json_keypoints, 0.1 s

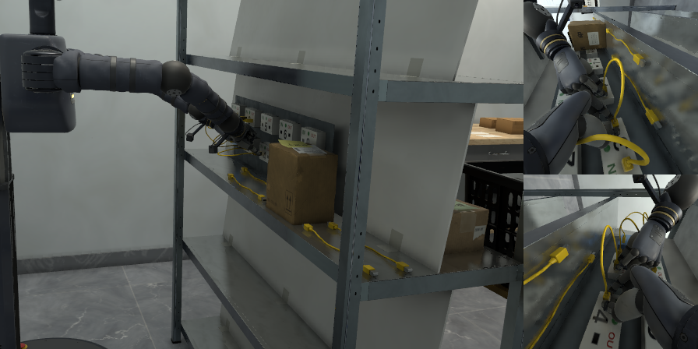R 722 81 92, 79 13 -60, -12 99 5, 1, tips 17 36 123, 17 59 126, 7 45 63, -10 43 56, -22 42 51. L 709 181 92, 82 8 -57, -13 99 -4, 2, tips 16 -33 124, 17 -57 126, 7 -45 63, -11 -43 56, -22 -42 51. Base. Camera 205 -1855 453, 26 94 -21, 97 -26 5
{"right": {"points": [626.5, 65.7, 163.5, 722.9, 71.0, 91.4, 720.3, 91.8, 92.6], "thumb": [17.1, 36.2, 123.3], "index": [16.5, 59.3, 125.7], "middle": [6.8, 44.9, 63.1], "ring": [-9.9, 43.1, 56.5], "little": [-21.8, 41.6, 51.4]}, "left": {"points": [611.3, 172.0, 160.1, 707.9, 192.6, 91.1, 710.8, 170.4, 92.1], "thumb": [16.0, -33.3, 124.2], "index": [16.7, -56.7, 125.7], "middle": [6.9, -44.8, 63.0], "ring": [-10.5, -42.7, 56.2], "little": [-21.8, -41.8, 51.2]}, "base": [0.0, 0.0, 0.000]}

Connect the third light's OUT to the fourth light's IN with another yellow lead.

{"right": {"points": [631.6, 62.7, 166.1, 728.5, 67.7, 94.7, 726.1, 87.5, 95.7], "thumb": [19.6, 64.5, 110.2], "index": [21.7, 27.9, 110.1], "middle": [6.8, 44.9, 62.9], "ring": [-10.0, 43.1, 56.2], "little": [-21.4, 41.6, 51.5]}, "left": {"points": [615.0, 175.1, 162.7, 712.3, 195.2, 94.7, 715.0, 175.4, 95.5], "thumb": [18.9, -66.1, 110.3], "index": [22.8, -24.6, 108.8], "middle": [6.9, -44.8, 63.7], "ring": [-10.8, -42.8, 55.9], "little": [-21.4, -41.9, 51.2]}}
